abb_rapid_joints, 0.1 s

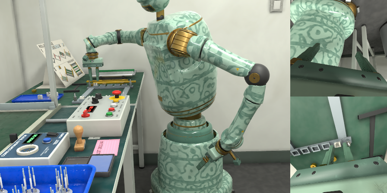R joints 105 75 -90 125 122 -107 15, 445 -332 820, 0 0 -100, 93 -36 0, 27. L joints -48 43 -19 96 141 -21 30, 28 258 485, 23 -59 -77, 93 37 -1, 110. Torso joints 167. Base. Camera 670 1448 1165, -27 -93 -25, -95 29 -4
T_ROB_R: MoveAbsJ [104.8,74.5,-90.3,124.7,121.9,-106.8,15.3], vmax, fine, tool0;
T_ROB_R: g_MoveTo 26.9;
T_ROB_L: MoveAbsJ [-48.4,43.4,-18.7,96.0,141.1,-21.3,30.3], vmax, fine, tool0;
T_ROB_L: g_MoveTo 110.0;
Set_torso [167.2];
Set_base [0.0,0.0,0.0];

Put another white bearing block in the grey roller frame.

T_ROB_R: MoveAbsJ [106.7,68.7,-89.7,119.5,124.9,-109.2,18.5], vmax, fine, tool0;
T_ROB_R: g_MoveTo 30.9;
T_ROB_L: MoveAbsJ [-48.4,43.4,-18.8,96.0,141.0,-21.3,30.4], vmax, fine, tool0;
